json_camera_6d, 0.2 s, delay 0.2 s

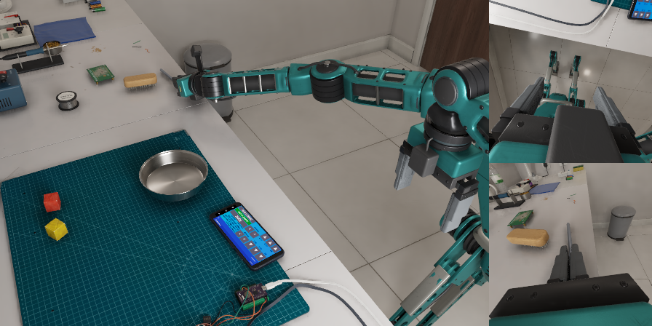R -192 -239 1399, -54 -19 82, 81 -39 45, 8. L 284 59 750, 1 77 64, -45 -57 69, 94. Camera 726, -1 -77 -64
{"right": {"position": [-0.192, -0.239, 1.399], "rotation": [-0.230, -0.901, -0.368, 0.806, -0.388, 0.446], "gripper": 0.008}, "left": {"position": [0.284, 0.059, 0.750], "rotation": [-0.893, 0.294, -0.341, -0.450, -0.572, 0.686], "gripper": 0.094}}

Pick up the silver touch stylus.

{"right": {"position": [-0.193, -0.250, 1.389], "rotation": [-0.230, -0.901, -0.368, 0.806, -0.388, 0.446], "gripper": 0.000}, "left": {"position": [0.284, 0.059, 0.750], "rotation": [-0.893, 0.294, -0.341, -0.450, -0.572, 0.685], "gripper": 0.094}}
